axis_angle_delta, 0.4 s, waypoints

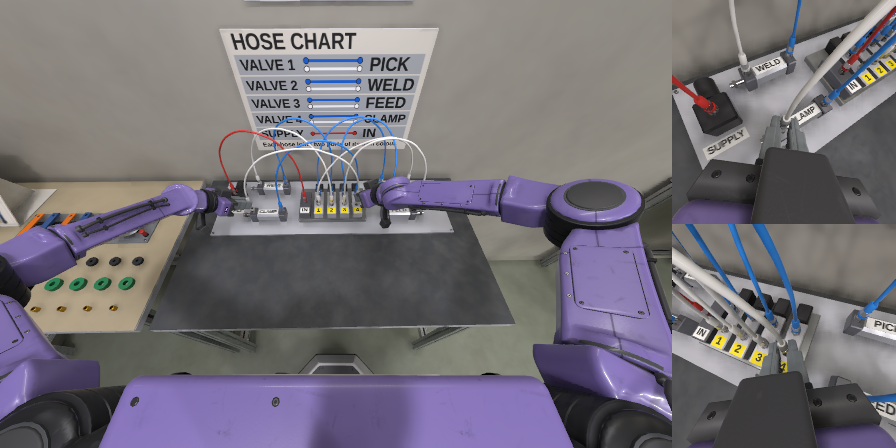R 654 -82 111, 62 37 -70, 51 -86 0, 13. L 626 309 103, 56 -45 -70, -63 -78 0, 13. Base. Head 0 54. Camera 123 0 685, 58 0 -81, 0 -100 0

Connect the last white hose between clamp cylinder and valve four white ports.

right position: 0.1 -0.1 -1.1; gripper: 0.0
left position: -0.1 0.0 -1.0; rotation: 0.86 0.30 -0.41 0.2; gripper: 0.0
head: -0.2 -0.1
